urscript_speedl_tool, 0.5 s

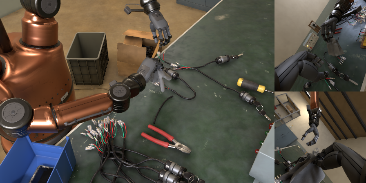R 38 628 787, 50 57 65, 36 -82 45, 0, tips 13 31 105, 17 42 105, 4 41 105, -11 38 103. L 55 609 916, 5 100 -7, -54 8 84, 24, tips 12 -21 104, 17 -58 105, 3 -57 105, -11 -58 103. Camera 755, -3 69 72, 100 5 0

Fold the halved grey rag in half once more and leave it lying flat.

speedl(in_tool([0.001, 0.002, 0.000, 0.00, 0.00, 0.00]), a=5) # right
rq_move(255) # right
set_thumb([0.000, 0.000, 0.000]) # right
set_index([0.000, 0.000, 0.000]) # right
set_middle([0.000, 0.000, 0.000]) # right
set_ring([0.000, 0.000, 0.000]) # right
speedl(in_tool([0.000, -0.001, 0.000, 0.00, 0.00, 0.00]), a=5) # left
rq_move(177) # left
set_thumb([0.000, 0.000, 0.000]) # left
set_index([0.000, 0.000, 0.000]) # left
set_middle([0.000, 0.000, 0.000]) # left
set_ring([0.000, 0.000, 0.000]) # left
